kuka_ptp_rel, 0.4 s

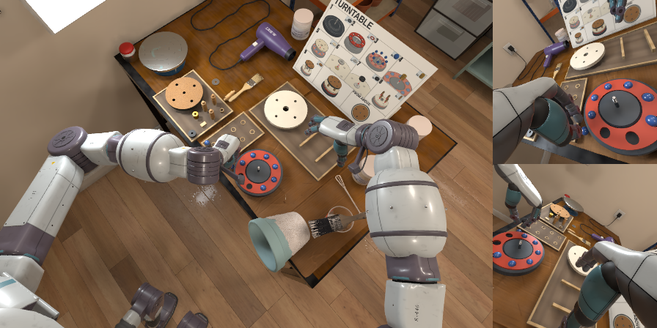R joints -50 137 88 72 117 -63 -44, 899 -215 904, 1 0 -100, 38 92 0, 119, tips 21 -14 151, 30 130 153, 6 130 154. L joints 102 32 -67 115 40 -105 81, 728 39 824, -4 -1 -100, -97 -25 4, 3, tips 22 -47 153, 34 -70 154, 8 -71 153. Torso joints 280. Base. Camera 481 -184 1695, 29 18 -94, 51 -86 -1

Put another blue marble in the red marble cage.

R: PTP_REL {A1 -0.05, A2 0.03, A3 -0.02, A4 -0.03, A5 0.00, A6 0.03, A7 -0.02}
L: PTP_REL {A1 0.30, A2 -2.55, A3 -2.14, A4 1.30, A5 -1.77, A6 2.14, A7 -1.95}
L: GRIP(3.7)
L: SET_thumb({thumb_x -0.5, thumb_y 1.8, thumb_z 0.6})
L: SET_index({index_x 0.2, index_y 1.6, index_z 0.5})
L: SET_middle({middle_x 1.1, middle_y -0.7, middle_z 2.0})
